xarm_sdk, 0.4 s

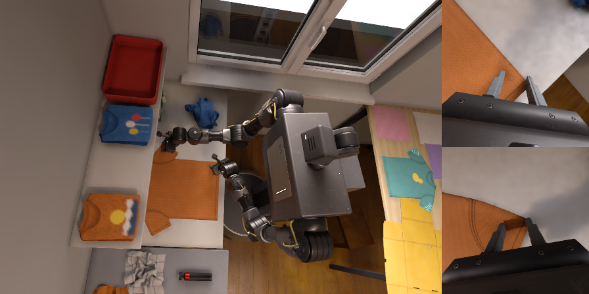R 580 -295 18, 44 -3 -90, -6 -100 0, 44. L 289 -181 17, 23 -41 -88, -87 -49 0, 44. Base. Camera 489 202 1434, -16 -32 -93, -99 8 14
right.set_servo_cartesian([579.8, -294.6, 17.9, 179.9, -26.1, -3.4])
right.set_gripper_position(336)
left.set_servo_cartesian([289.4, -181.1, 17.5, -179.7, -27.9, -60.6])
left.set_gripper_position(339)
base.move(0.0, 0.0, 0.0)

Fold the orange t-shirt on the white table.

right.set_servo_cartesian([580.0, -294.6, 15.2, 179.9, -26.0, -3.4])
left.set_servo_cartesian([289.5, -181.1, 14.2, -179.7, -27.9, -60.6])
